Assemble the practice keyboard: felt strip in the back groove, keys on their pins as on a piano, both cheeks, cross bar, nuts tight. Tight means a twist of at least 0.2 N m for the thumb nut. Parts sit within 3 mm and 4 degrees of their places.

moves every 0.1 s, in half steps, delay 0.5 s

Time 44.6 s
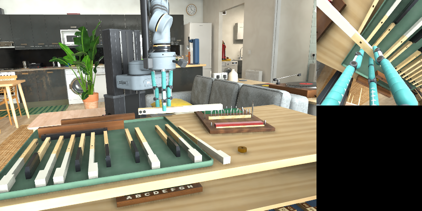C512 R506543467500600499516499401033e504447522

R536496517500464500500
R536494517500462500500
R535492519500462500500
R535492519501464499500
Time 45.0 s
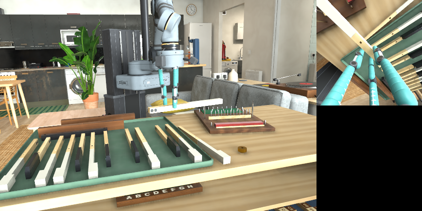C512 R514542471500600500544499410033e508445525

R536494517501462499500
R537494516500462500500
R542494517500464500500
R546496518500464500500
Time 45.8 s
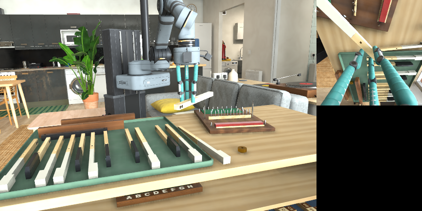C512 R529540478500600500584499446033e514442530

R555500521500464500500
R554502518500466500500
R543508513500474500500
R530516509501486499500
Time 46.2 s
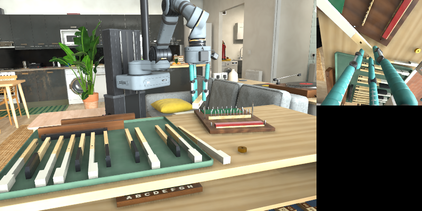C512 R541539482500600500596500472033e520442532

R517524505
R507530501
R501530501
R501524501
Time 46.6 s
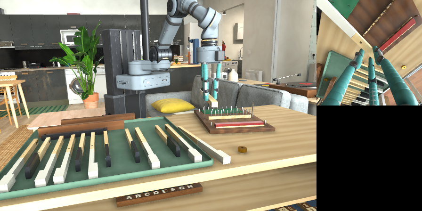C512 R553540486499600500600501500033e527444534

R501518501
R501514499
hold
hold
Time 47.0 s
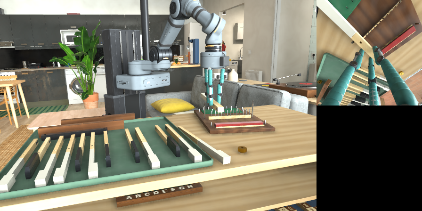C512 R556546487500600501600500502033e529446532

hold
R499500501500498500500
hold
hold
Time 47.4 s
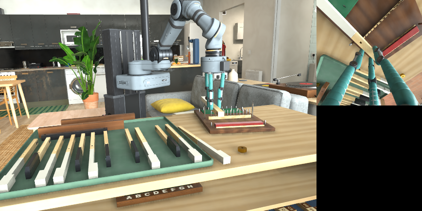C512 R556550487500600501600500502033e530448532

hold
R500500500499500501500
R497502500
R496504502
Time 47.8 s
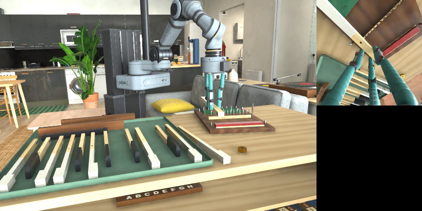C512 R556550487500600501600500503033e530448531

R496504502501500501500
R497504500
hold
R500502497
hold
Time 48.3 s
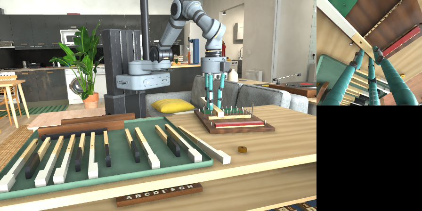C512 R555550487500600500600500503033e530448532

R500500500
hold
hold
hold
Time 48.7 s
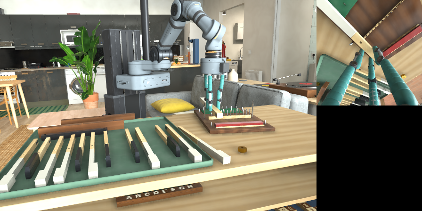C512 R555551487499600501600501503033e530448531

R500498500499500499500
R501498501
R500498503
hold
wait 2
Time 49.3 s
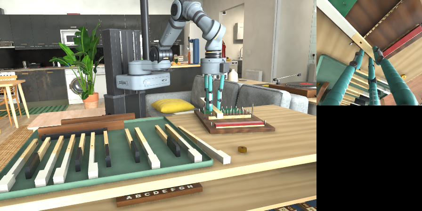C512 R555551487499600501600501503033e530448531

R500500500
R500502500
hold
R499504501
R499504501
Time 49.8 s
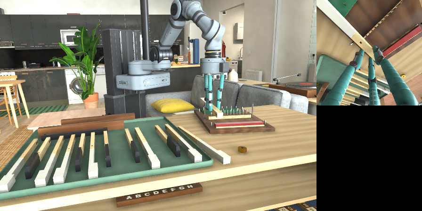C512 R555551487500600500600500503033e530448532

R500504500
R501504499
R501504499
R500504500
hold
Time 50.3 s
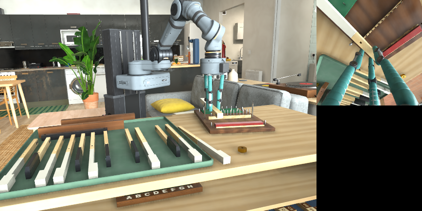C512 R555551487500600500600500503033e530448532

R499502501
hold
R500500500
hold
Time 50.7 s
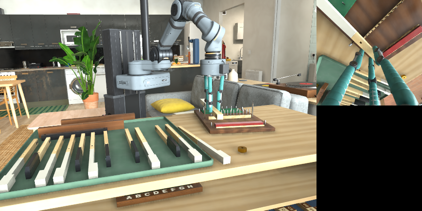C512 R555552487500600500600500503033e531448531

hold
R500502500
R500504500497502500500
R499506501494502500500e508500515
R499504501494500500500
R499504501496500502500
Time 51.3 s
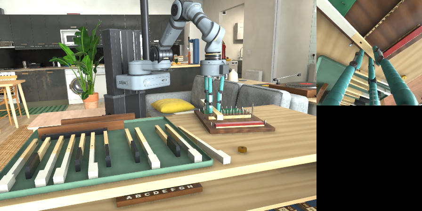C512 R555553487500600500600500503033e531448531

R500506497
R500508497
R500506500
hold
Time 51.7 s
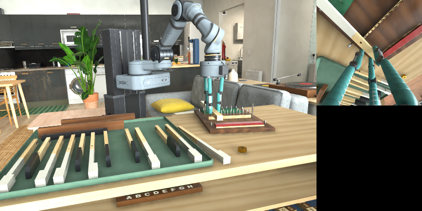C512 R555554487500600498600500502033e531448532

R500502500
hold
hold
R500500500
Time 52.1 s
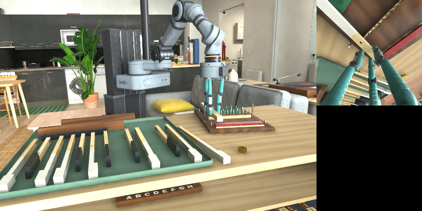C512 R555555487499600497600501502033e532449533

hold
hold
R500502500
hold
R500504500501500499500
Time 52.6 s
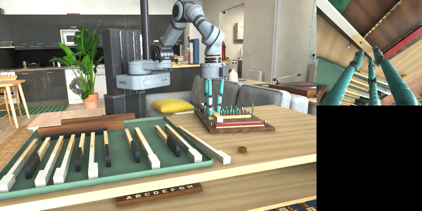C512 R555556487499600496600501502033e532449533

R500504500503500500500
R501504499
R501504499
R500504500501500499500
R499504499
R499504499503500500500
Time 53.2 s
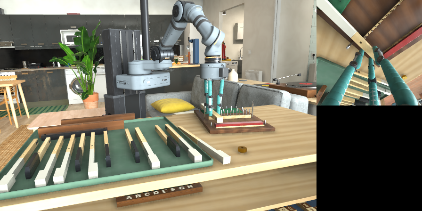C512 R555556487500600497600500502033e532450532

hold
hold
hold
hold
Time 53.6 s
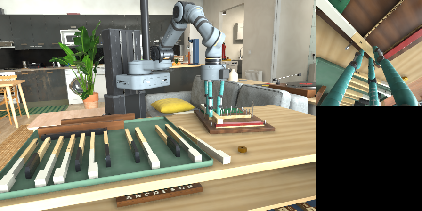C512 R555557487499600498600501503033e532451531

hold
hold
R500502500500500500514
R500502500500500500511
hold
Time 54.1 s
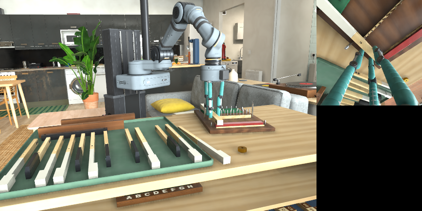C512 R555558487500600499600500503033e532451530

hold
hold
hold
R500494500500500500487
R500488500
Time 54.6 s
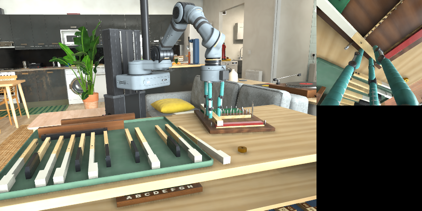C512 R555558487500600499600500503044e532451530

R500482500
R500480497500502500500
R491478492501516499500
R480480487501530499496
R472478477500536500500
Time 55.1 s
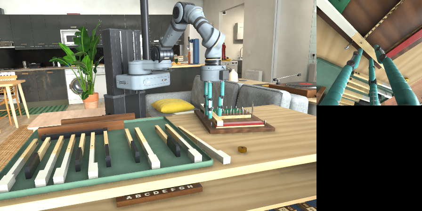C512 R555558487500600499600500503041e532451530

R468474470499538501500
R465474467497540500500
R465478470497538500500
R474488484500538500500
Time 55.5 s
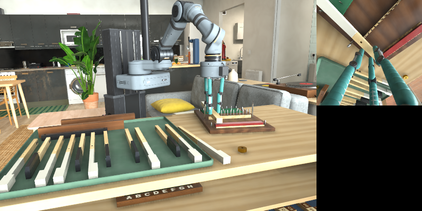C512 R554554487500600500600500498034e531449531

R478494488500538500500
R478498488499538501500
R478500488499538501500
R483498489500534500500
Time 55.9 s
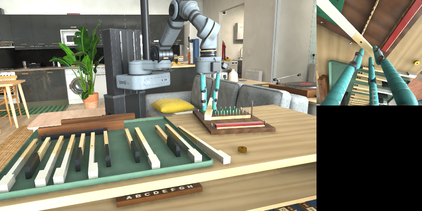C512 R547548481500600500594500466034e526448530

R486498492500530500500
R488498495500522500500
R493498496500514500500
R497498497500508500500
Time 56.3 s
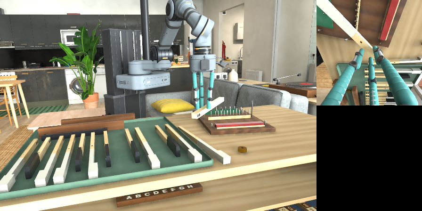C512 R542547479500600500580500440034e524448529

hold
hold
B499499500
B495492500
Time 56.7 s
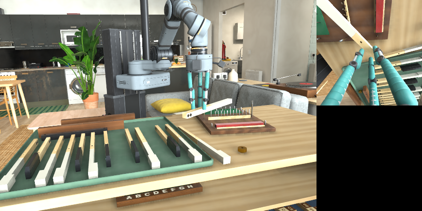C512 R539547477500600500567500425034e522448528

B488479500
B480466500
B476459500
B475458500
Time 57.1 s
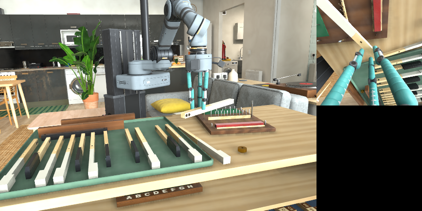C512 R539547477500600500565500424034e522448528

B479464501
B486475501
B494490499
R503500506 B499499490
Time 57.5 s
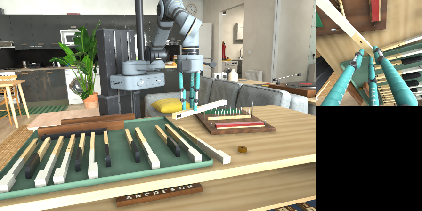C512 R524547473500600500565500424034e508448524

B501502476
R499500501501496501500 B501501459
B500500445
B500500437
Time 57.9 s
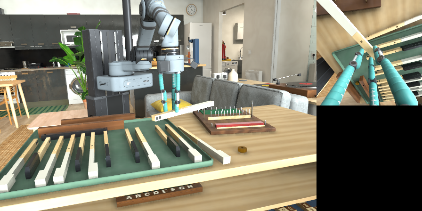C512 R512547469501600500563499423035e495448521

B500500435
B500500437
B500499444
B500499456
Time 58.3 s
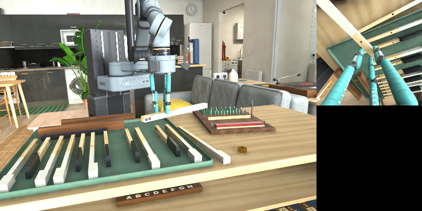C512 R500546464500600500557500418034e490448517

B500500472
B500500488
hold
hold
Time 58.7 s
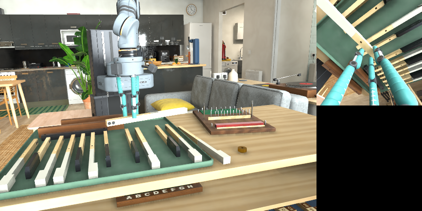C512 R469547453500600500539500408034e468448507

hold
hold
R493500496500508500500
R484502493500518500500
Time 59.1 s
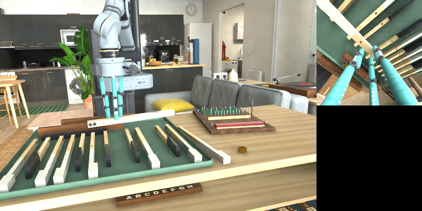C512 R461546451500600500534500406034e463448505

R474504490500528500500
R468504487500534500500
R467504486500536500500
R470504486500536500500
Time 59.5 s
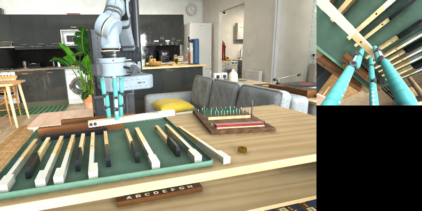C512 R461546451500600500534500406034e463448505

R471502484499536501500
R471502484499536501500
R468502484499536499500
R467502483499536499500
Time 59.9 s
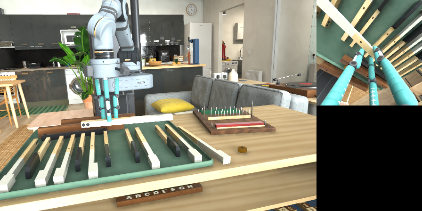C512 R454547449500600501508501400034e459451502

R467504486500538500500
R468504487500536500500
R468504487500536500500
R467502486499536501500
